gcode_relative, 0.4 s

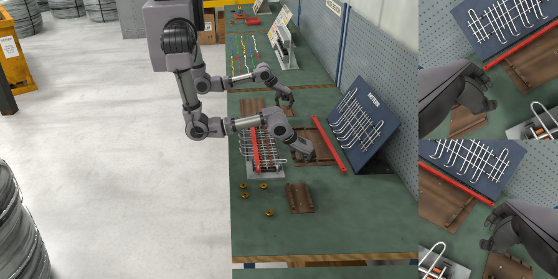R 492 -238 88, -1 14 -99, 100 0 -1, 30, tips 15 25 124, 23 70 125, 5 69 125, -11 40 66, -27 38 59. L 491 242 87, 0 -14 -99, -100 -1 0, 30, tips 15 -24 125, 22 -69 125, 5 -69 125, -11 -40 66, -27 -38 59. Base. Camera 214 -1454 955, -6 85 -52, 100 3 -7

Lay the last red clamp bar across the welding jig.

T1 G91 G1 X98.6 Y-9.9 Z0.0 A0.0 B0.0 C0.0 S29.7
T2 G91 G1 X98.4 Y9.2 Z0.3
